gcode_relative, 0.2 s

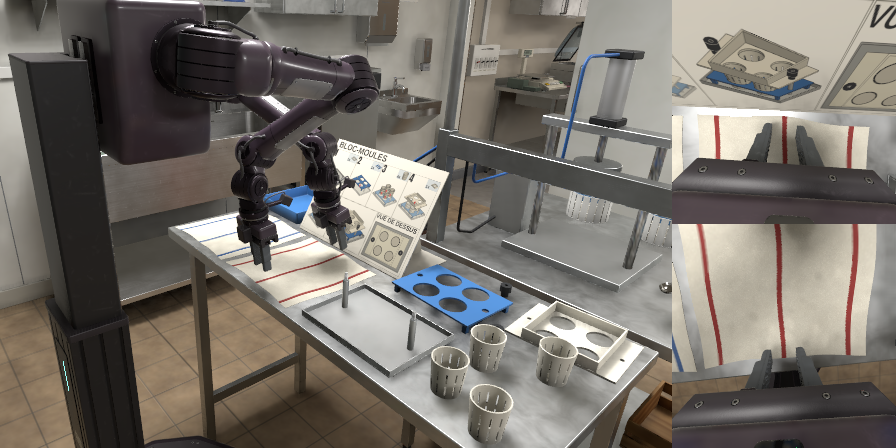R 292 -27 912, 14 -1 -99, -3 -100 0, 32. L 536 -33 903, 31 -1 -95, -3 -100 0, 32. Base. Camera -328 -989 1501, 61 69 -39, 76 -65 4

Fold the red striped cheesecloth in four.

T1 G91 G1 X-0.8 Y1.7 Z-18.3 A-0.1 B0.1 C-0.2 S32.0
T2 G91 G1 X-0.7 Y-0.2 Z-13.9 A-0.3 B-0.1 C0.2 S32.0
